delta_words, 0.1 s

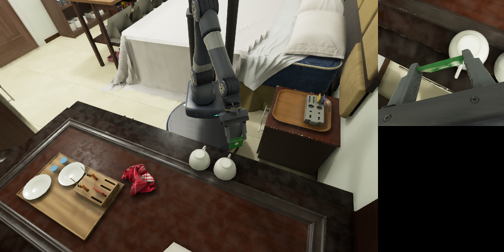R 152 694 519, 13 82 -56, -97 -1 -23, 59. Base. Camera 996, -6 75 65, 100 8 0

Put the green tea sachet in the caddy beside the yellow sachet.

R right 62 down 3 away 26 ccw 5 close 4 B500500500
